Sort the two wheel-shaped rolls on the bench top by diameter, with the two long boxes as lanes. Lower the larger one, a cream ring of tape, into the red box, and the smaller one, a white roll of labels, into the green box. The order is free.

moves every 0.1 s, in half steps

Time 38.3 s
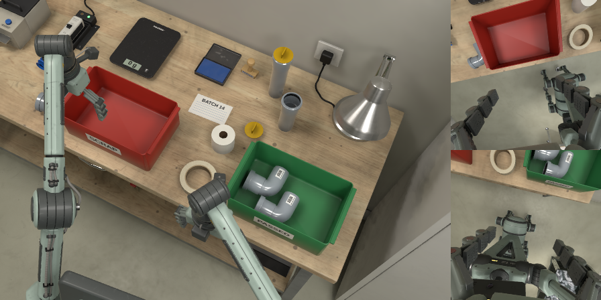C564 R496770330500600500589500454116e536748266 L414770414500600500589500454116e414749339

R500500500500500500497
R501504516502500498500
R506512541505502497495
R508522566507504497505
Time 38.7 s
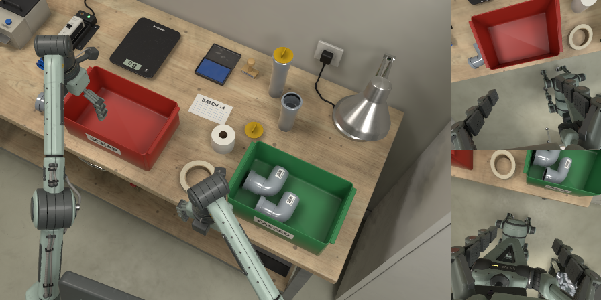C564 R497771336501600502588500453111e535749268 L414770413500600500589500454116e414749338

R509528584509506495505e481506542
R510530593513508494500e475504543
R509532595515508492504e477508543
R511534595516508490500e477512543
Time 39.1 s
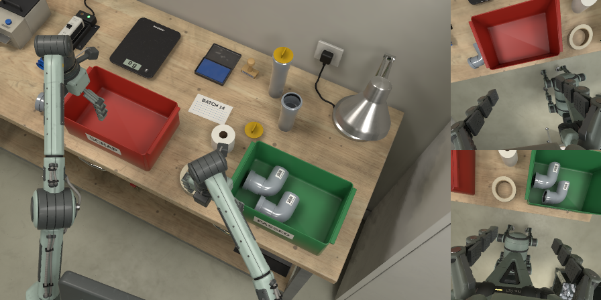C564 R499778356506599510585500448109e530750279 L414770413500600500589500454116e414749338

R511534595516508490490e477512543
R510536593518508491497e477514543
R510538593518508491500e475516543
R512538593516508490500
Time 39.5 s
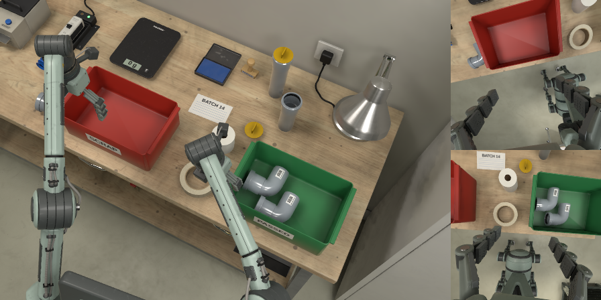C564 R501787377514597520582500443103e524754289 L414770413500600500589500454116e414749338

R512538593516508488497
R510542591516508488500
R510542589516508490500
R510544591516508490500
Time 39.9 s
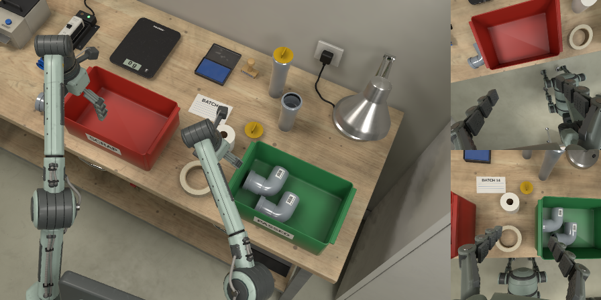C564 R504796397523593529578500438098e517761301 L414770413500600500589500454116e414749338

R510546589514508490500
R509548586514506490500
R509550584514506490500
R510554579511504492500
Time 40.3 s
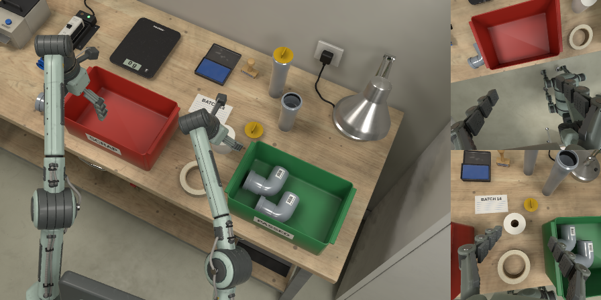C564 R506807416531589535575500434098e506772313 L414770413500600500589500454116e414749338

R507556572507502493500
R505554557505502497500
R502550539
R503536521504500499500
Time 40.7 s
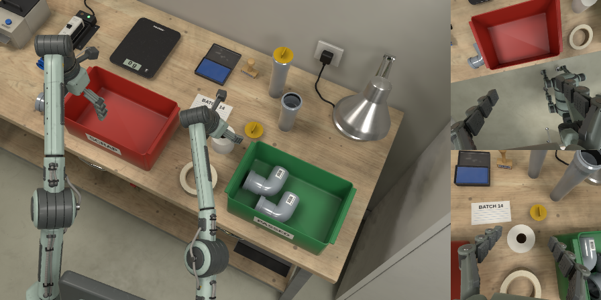C564 R507819427533587536574500433098e494788322 L414770414500600500589500454116e414749338

R502516511
hold
R498500502
hold
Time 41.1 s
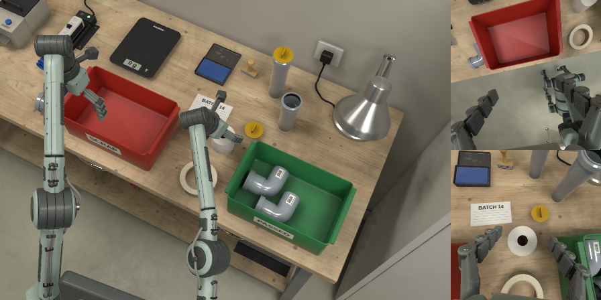C564 R507820427533587537574500433098e495788323 L414770414500600500589500454116e414749339

R500510500
R500532502
R502550502
R502556502
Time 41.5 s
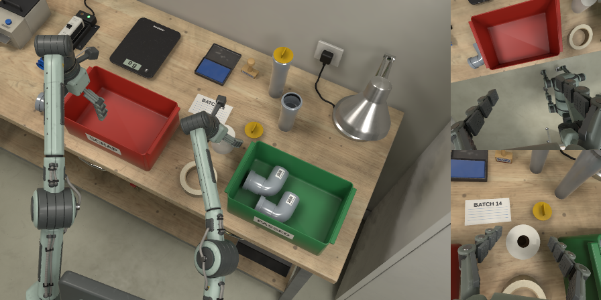C564 R507828428534587537574500433098e500788322 L414770414500600500589500454116e414749339

R500548500500500500462
R498534500
R500518500
R500508500
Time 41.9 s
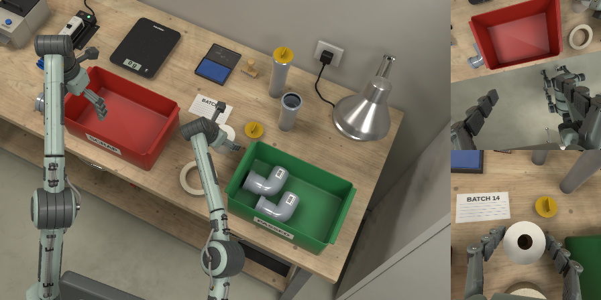C564 R507834428534586537574500433081e504789322 L414770414500600500589500454116e414749339

hold
hold
hold
hold
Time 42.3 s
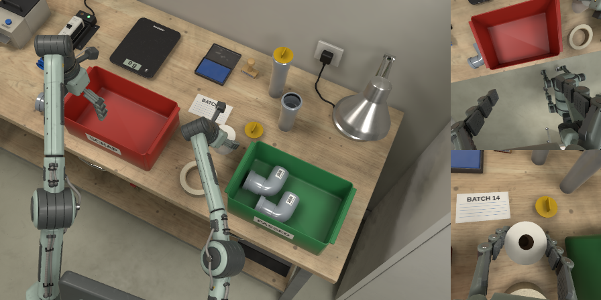C564 R507834428534586537574500433070e504789322 L414770413500600500589500454116e414749339

hold
R499468496
R498434489500502500500
R498408477500508500500
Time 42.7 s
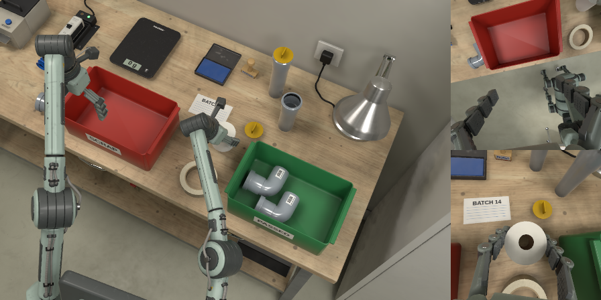C564 R507825426534587537573500432070e502786321 L414770414500600500589500454116e414749339

R498408471500514500500
R499444480
R499484494
hold
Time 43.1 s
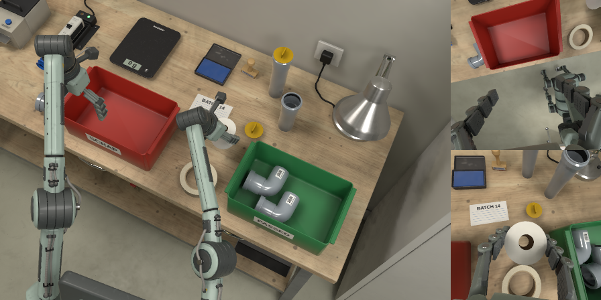C564 R506815423536587535570500428070e498782320 L414770414500600500589500454116e414749339

hold
R505468483500510498500
R512438463500520498500
R525426445500526500500
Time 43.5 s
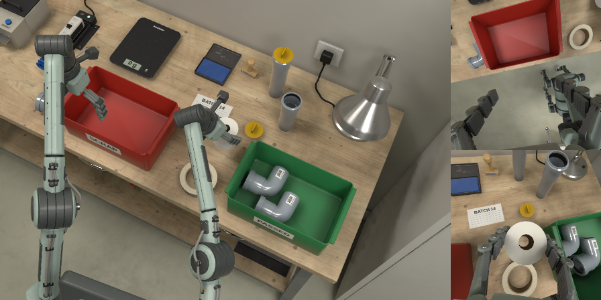C564 R508806418540586531562500422070e497780319 L414770414500600500589500454116e414749339

R537432435500532502500e519448469
R552444425500534502500e537442461
R563458423498536500500e545450457
R573472424498538500500
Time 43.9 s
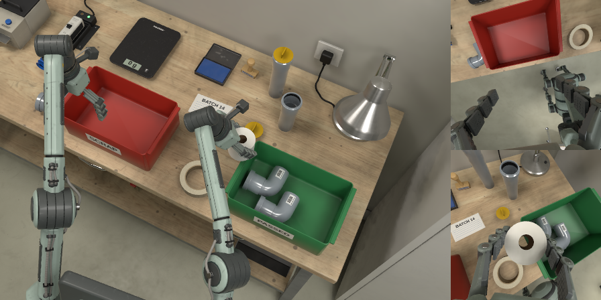C564 R521795402547586520539500408070e505768310 L414770413500600500589500454116e414749339

R576484427498538500500
R584496432498538500500
R587502437500538502500
R590506441500536502500
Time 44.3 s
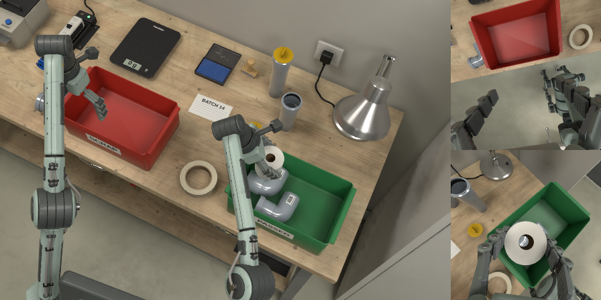C564 R539794387550587506511501401070e517762302 L414770414500600500589500454116e414749339

R594508446498536500500
R595512450498536500500
R597514453500534500500
R595512452500530498500e537504482
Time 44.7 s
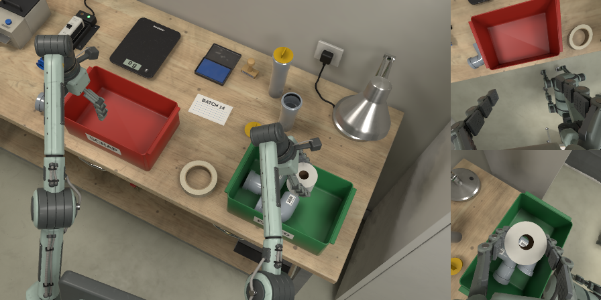C564 R558797377549587494487500401070e528764298 L414770414500600500589500454116e414749339

R589510451500526498500e533504483
R569506458500522500500e529506484
R550504467500516500500e522504487
R527502482
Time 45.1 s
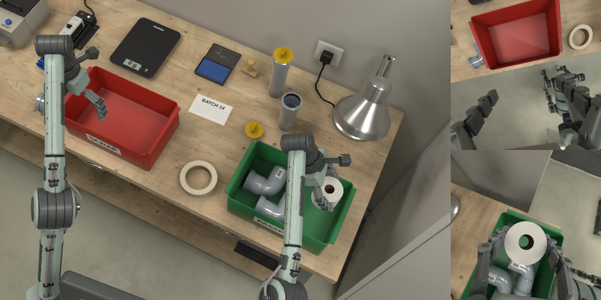C564 R575799368548587485471500404070e534765294 L414770414500600500589500454116e414749338

hold
hold
R498498500
R500502500
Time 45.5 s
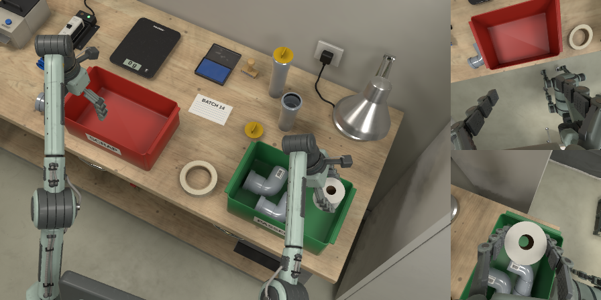C564 R576799367548586485470500405070e535764294 L414770414500600500589500454116e414749338

R500526500
R500554500
R500576500
R500590500500500502500e539530494
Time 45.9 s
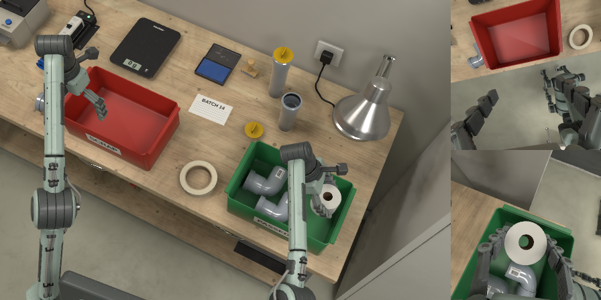C564 R576813367549586485470500405070e539766292 L414770414500600500589500454116e414749338

R500590502
R500584500
R498566498
R498548500e518522501
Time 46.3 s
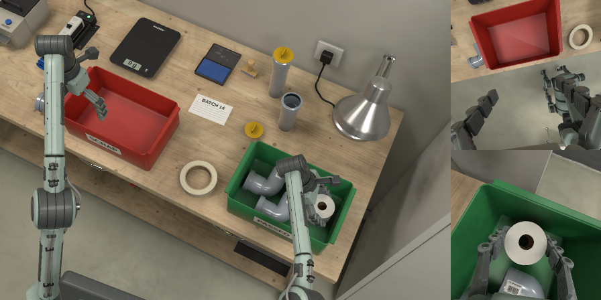C564 R576830367548586485470500405070e546772291 L414770414500600500589500454116e414749339

R500530500e518522503
R500518500500500502518e512516502
R500508500500500500500e506508501
hold
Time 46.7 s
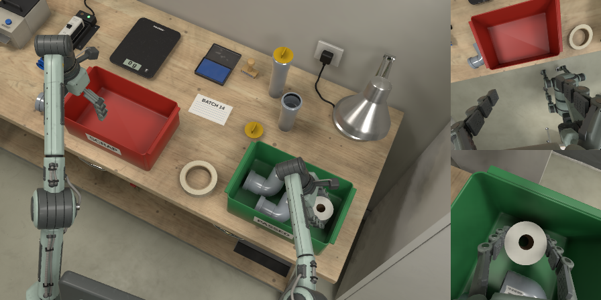C564 R576833367548586485470500405070e548776291 L414770413500600500589500454116e414749339

hold
hold
hold
hold
hold
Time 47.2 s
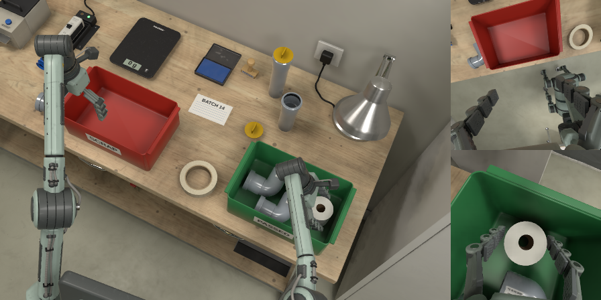C564 R576834367548586485470500405088e548776291 L414770413500600500589500454116e414749339

R500472500 L514516498502510498493
R500440500 L531532497502520498486e541492472
R500416500 L541536494502528498500e557500473
R500404500 L547540495505532497479e557504471
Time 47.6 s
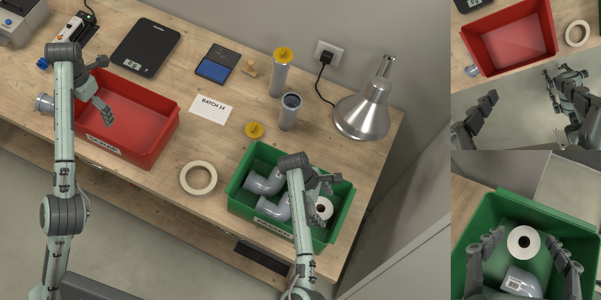C564 R576822367548587485470500405088e546772291 L420775413501600501582500442116e421748334

R500400500 L547540495505534497500e545502471
R500402500 L546534493505534497474
R500418500 L546532493505534495500
R500440500 L547530495503534494490
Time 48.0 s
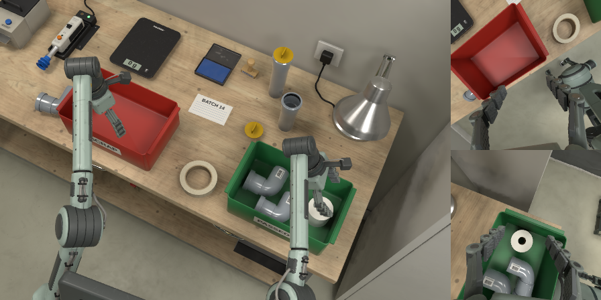C564 R576803367547587485470500405088e539768294 L429783412505600504566500425087e429748328

R500468500 L545528495503534496500
L545530495503534496491
L545526495503534494500e524508490
L543524495503534494491e529514494
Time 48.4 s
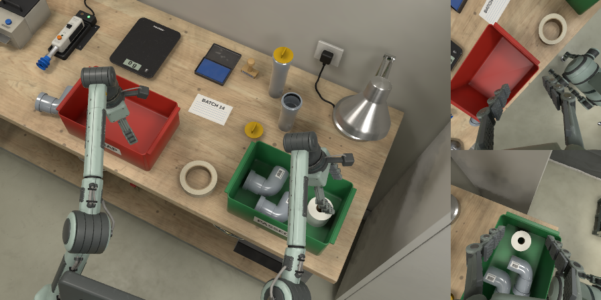C564 R576797367548587485470500405088e537767295 L441790410510599504541500409073e434749325

L543524497503534494500
L543526495501534494491
L543524495501534494500
L543522495501534494491
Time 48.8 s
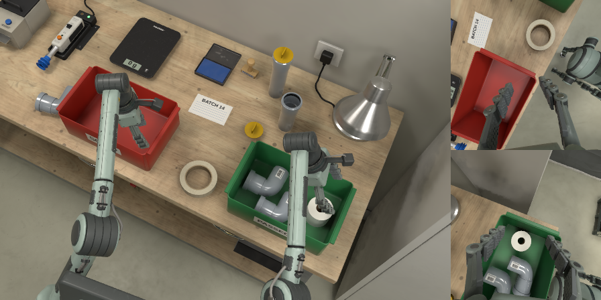C564 R576797367548586485470500405088e536767295 L449795410515599502518500402058e437750325

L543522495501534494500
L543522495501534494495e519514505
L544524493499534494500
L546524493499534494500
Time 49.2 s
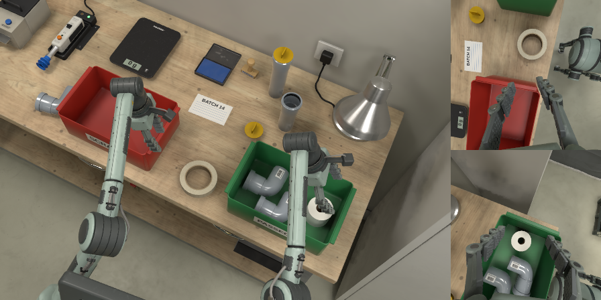C564 R576797367548586485470500405088e536767295 L461801408519598498488500401048e440753326

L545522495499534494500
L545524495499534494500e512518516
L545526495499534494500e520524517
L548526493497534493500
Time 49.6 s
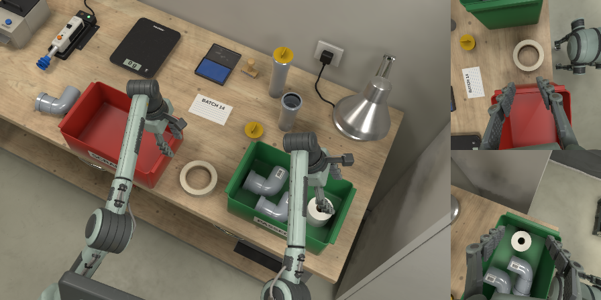C564 R576797367548586485470500405088e536767295 L471806407522597491462500408048e443757329

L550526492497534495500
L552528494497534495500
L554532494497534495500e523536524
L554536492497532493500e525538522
